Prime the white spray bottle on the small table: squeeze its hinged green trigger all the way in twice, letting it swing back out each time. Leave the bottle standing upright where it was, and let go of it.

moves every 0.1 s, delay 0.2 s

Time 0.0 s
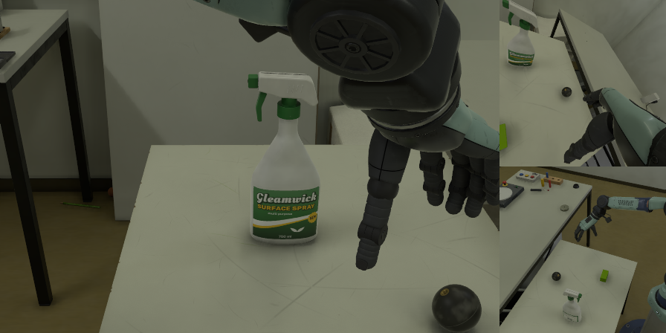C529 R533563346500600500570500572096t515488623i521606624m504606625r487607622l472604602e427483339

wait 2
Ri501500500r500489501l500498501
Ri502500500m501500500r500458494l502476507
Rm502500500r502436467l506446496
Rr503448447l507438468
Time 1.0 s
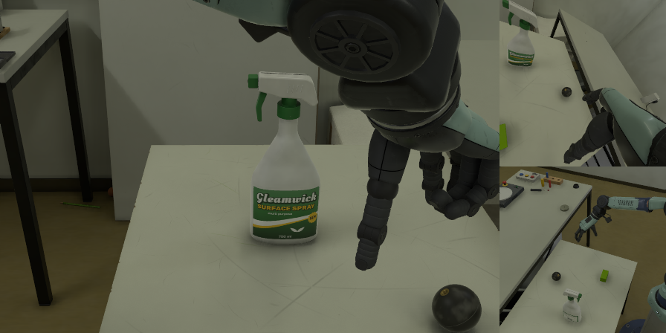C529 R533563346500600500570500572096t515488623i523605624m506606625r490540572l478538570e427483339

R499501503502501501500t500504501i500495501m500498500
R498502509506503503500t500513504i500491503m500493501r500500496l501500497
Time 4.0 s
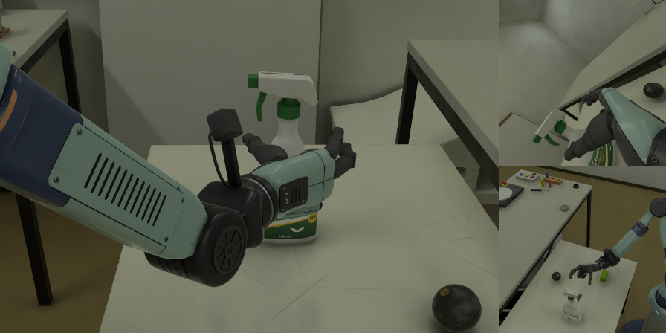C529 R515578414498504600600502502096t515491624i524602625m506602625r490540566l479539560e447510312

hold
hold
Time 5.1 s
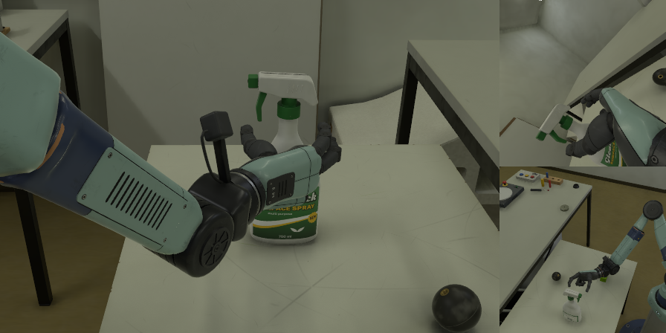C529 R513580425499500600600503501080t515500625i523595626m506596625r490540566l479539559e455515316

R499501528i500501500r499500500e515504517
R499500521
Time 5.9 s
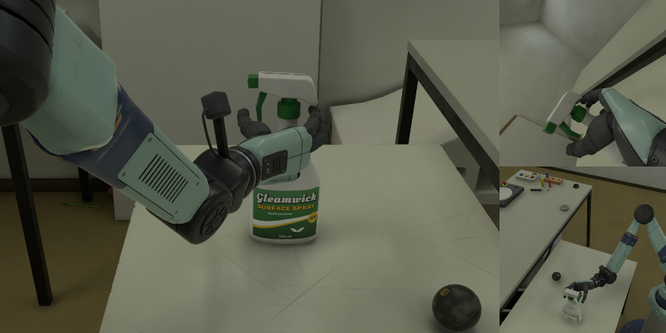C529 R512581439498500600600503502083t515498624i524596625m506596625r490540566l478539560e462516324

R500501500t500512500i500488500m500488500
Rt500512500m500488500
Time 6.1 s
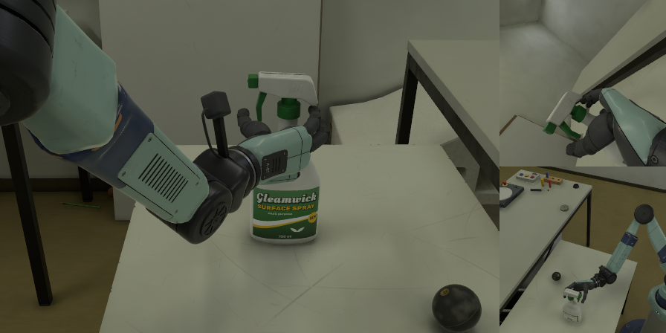C529 R512581439498500600600503502081t515499624i523595626m506595625r490540566l478539560e462516324

Rt500511500i500489500m500488500
Rt500511500i500488500m500488500
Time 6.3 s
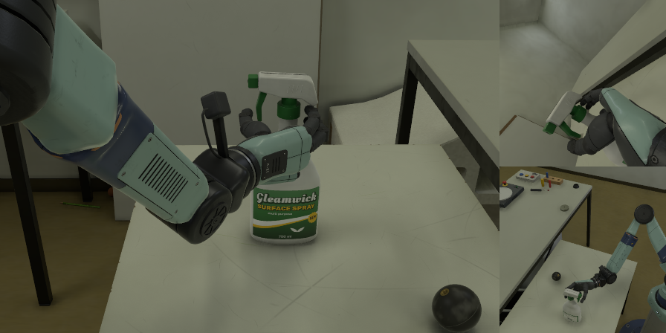C529 R512581439498500600600503502061t515509624i524585626m506585625r490540566l478539560e462516324

Rt500498500i500501500m500488500
Rt500506500i500498500m500498499l501500499
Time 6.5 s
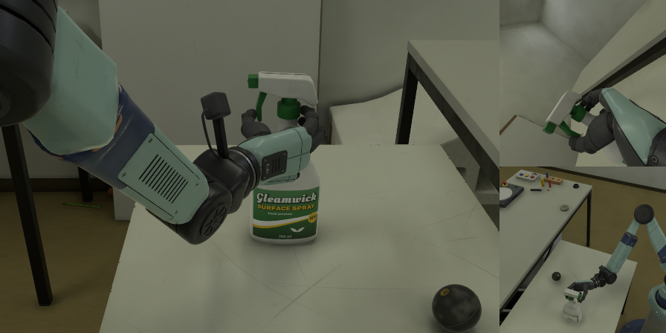C529 R512581439498500600600503502057t515510625i524583626m506581626r490540566l478539560e462516324

Rt501520498i499493499m500495498r500500497l501500498
R500500500t502534494i499486498m500490496l501500497
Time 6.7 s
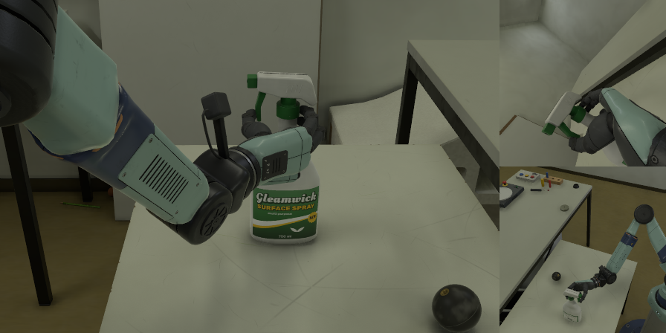C529 R512581439498500600600503502058t515508625i524583626m506579626r490540566l478539560e462516324

R501500500t502532494i499484498m500486496r500500497
R502500500t504528493i499480497m499481495r500500497l501500497
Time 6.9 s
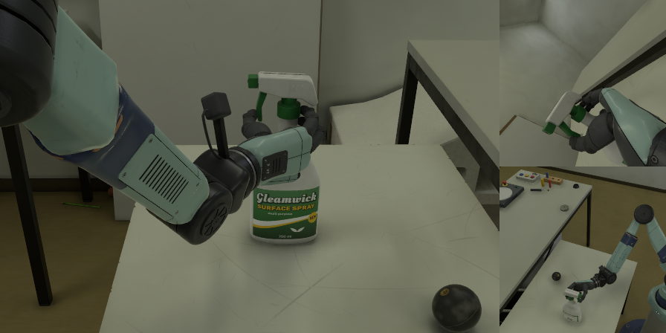C529 R512581439498500600600503502049t514517624i524581625m506580625r490540564l479539558e462516324

R503500500t504524494i498478496m499479495r500500497
R503500500t505525493r500500497l501501498
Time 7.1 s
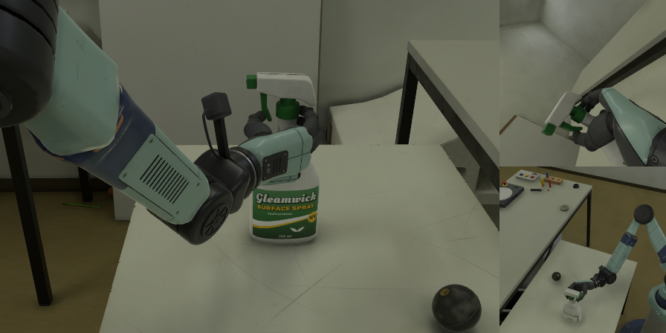C529 R513581439498500600600503502041t514521624i524578625m506577625r490540562l479539556e462516324

R503500500t505527492i498481496m499483495r500500497l500500498
R502500500t506529492i498483497l500500498
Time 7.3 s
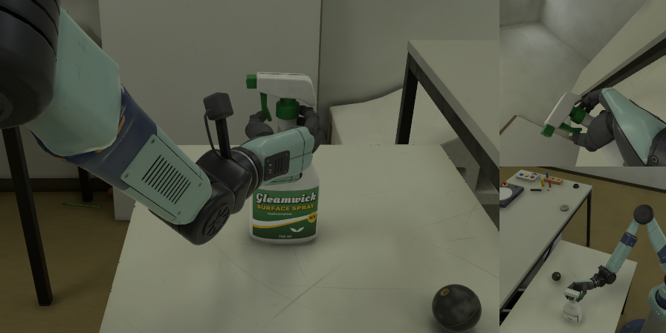C529 R513581439498500600600503502041t513519624i524576625m506574625r490540561l479539555e462516324

R502500500r500501497l500500498
hold
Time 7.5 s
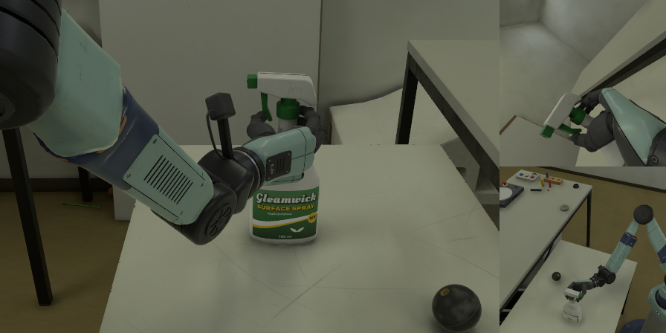C529 R514581439498500600600503502041t513519624i524575625m506574625r490540560l479539554e463516324

hold
Rt506530491i499484496m500486495r500501499l500501499
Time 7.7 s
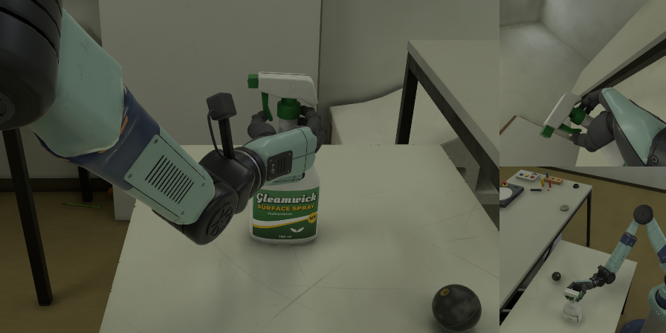C529 R514581439498500600600503502041t514519624i523575625m506574625r490541558l479540552e463517324

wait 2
R501499500500500501500t503516497i499492499m500493498
R501499499t499500500i499500500m499500500l500499501
R500499499t500498500i500502500m499502500
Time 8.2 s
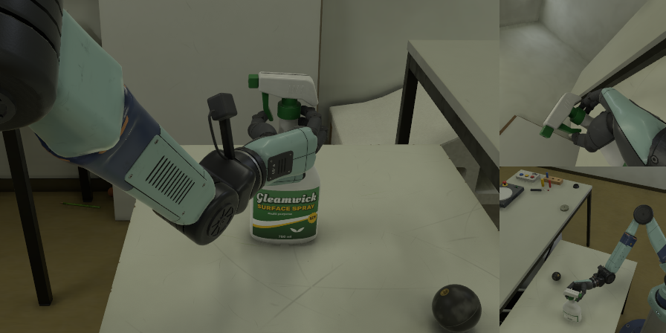C529 R514581439498500600600503502042t514518624i524575625m506574625r490541557l478540552e463517324

R499499499t500497500i500504500m500504500
R498500500t501496500i500509500m500509500r500500502l501500502
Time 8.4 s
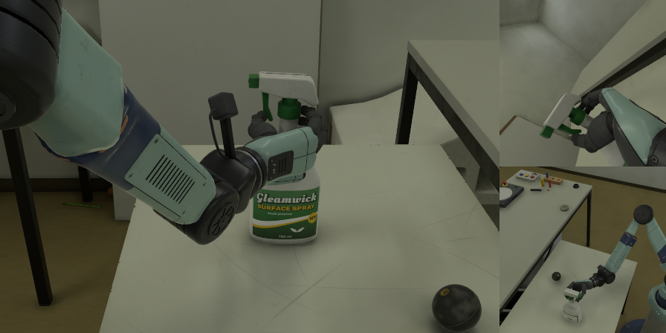C529 R514581438498500600600503502051t513511625i523578625m506576625r490541557l478540552e462516324

R497500500t501493500i500514500m500515500r500500504l501499502
R496500500i500513499m500514499r500499503l501500505
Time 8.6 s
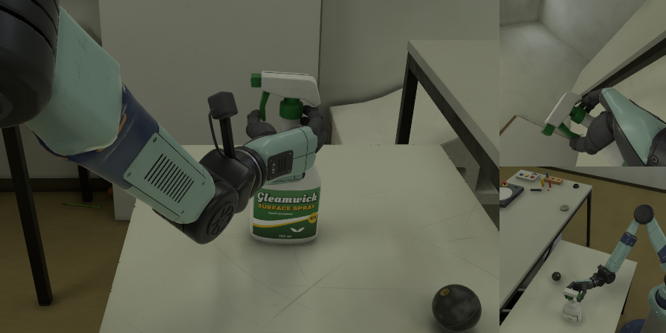C529 R514581438498500600600504502061t514507624i524584626m506582625r490541558l478539553e462516324

R496500500t502495500i500504500m500505500r500499506l500500504
R497500500t501500500i500498500l500500502
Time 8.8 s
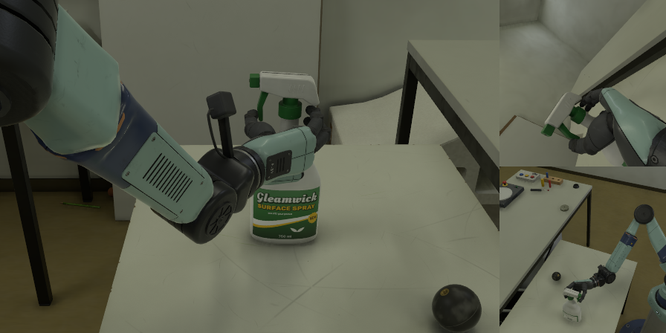C529 R513581438498500600600504502073t514503624i524592625m506591625r490541560l479539555e462516324

R498500500t500502500m500497501r500500504l500500502
Ri500498500
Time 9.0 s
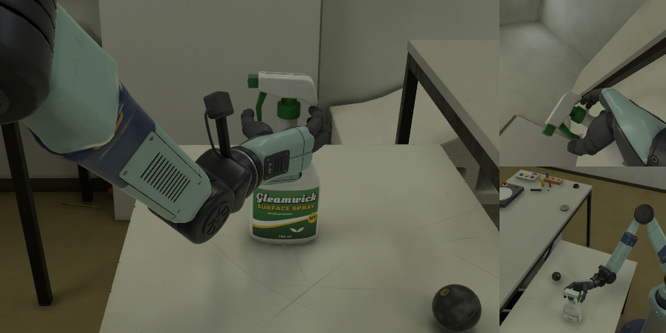C529 R513581438498500600600504502075t515502624i524592625m506591625r490540564l479539557e462516324

Ri500499500l500500502
hold
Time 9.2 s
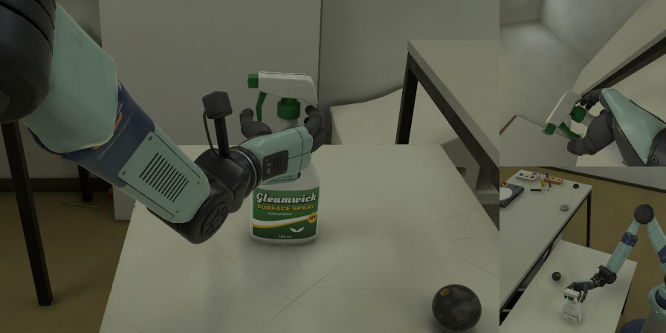C529 R512581438498500600600504502071t515504624i524590625m506590626r490540565l479539559e462516324

hold
R499501500500501500500t500511500i500488500m501488500
hold
Rt500511500i500489500m500488500
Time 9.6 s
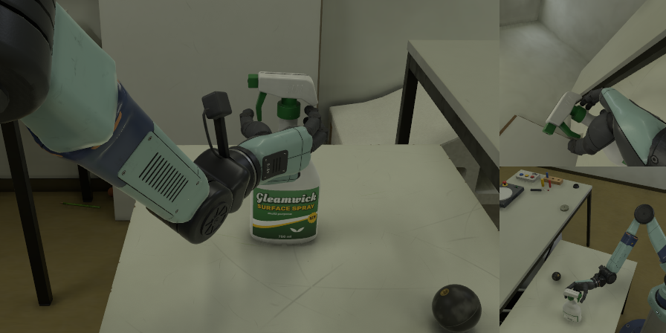C529 R512581438498500600600504502070t515504624i524589625m506589626r490540566l478539559e462516324

R500500500500501500500t500499500i500499500m500499499
Rt501512499i499495499m499495498r500500499l501500499
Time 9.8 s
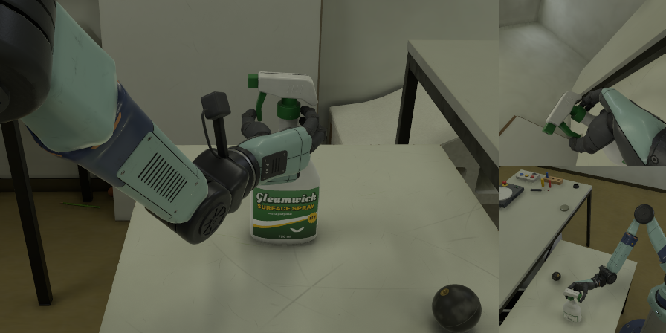C529 R512581438499500600600504501057t515510625i524583626m507581626r490540566l478539559e462515324

R501500500t502525497i499489499m499489497r500500497l501500497
R502500500t502533494i499484498m499485496
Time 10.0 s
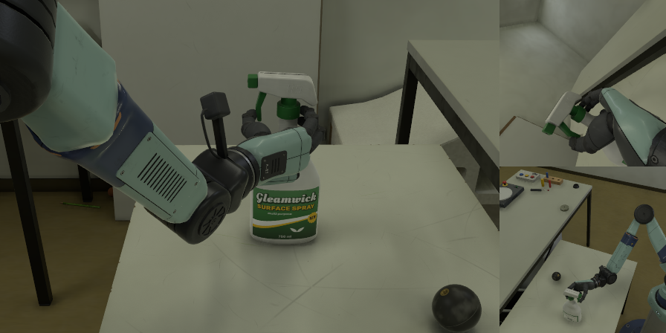C529 R512581438500500600600504500058t515509625i524583626m507581626r490540566l478539559e462515325

R503500500t503529494i499484498m500485496r500500497l501500497
R503500500t504527493i498479496m500480495r500500497l501500498
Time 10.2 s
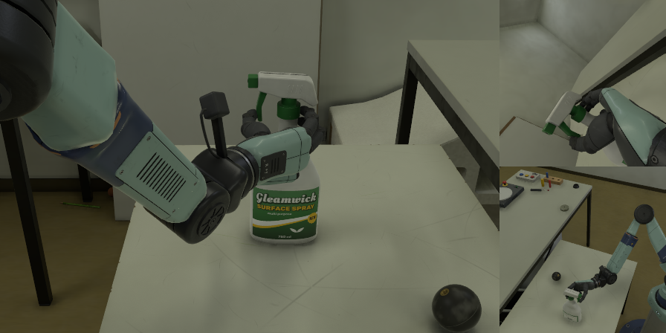C529 R512581438500500600600504500049t514516624i524581625m506579625r490540564l479539558e462515325

R503500500t505525493i498479496m500480495l501500498
Rt505526493m499481495r500500497l500500498
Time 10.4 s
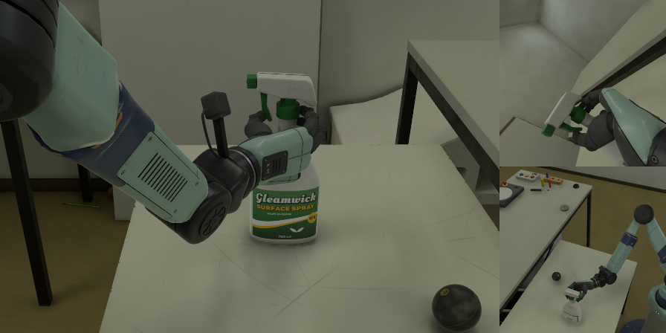C529 R513581438500500600600503500041t513521624i524578625m506577625r491540562l479539556e462516325

R502500500t506528492i498483496m499484495l500500498
Rt506530492r499500497l500500498
